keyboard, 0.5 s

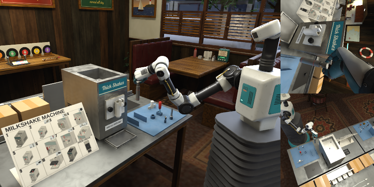R -3 417 1259, -22 69 69, -95 3 -33, 10, tips 15 27 124, 15 60 125, 7 45 63, -10 43 56, -22 42 51. Base. Camera 759, 1 36 93, 100 -3 0

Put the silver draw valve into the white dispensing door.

> a70 r60 s69 k1 q19 x10
